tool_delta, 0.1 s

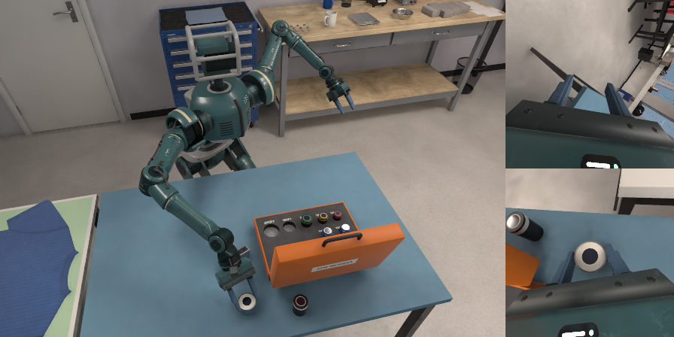R -43 1013 478, 35 75 -57, -85 0 -53, 55. L 441 939 1405, 50 71 -50, 50 -70 -50, 60. Base. Camera 1857, -2 69 73, 100 3 0

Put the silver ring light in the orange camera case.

R518499479500500500492 L500500500500500500500 B500500500
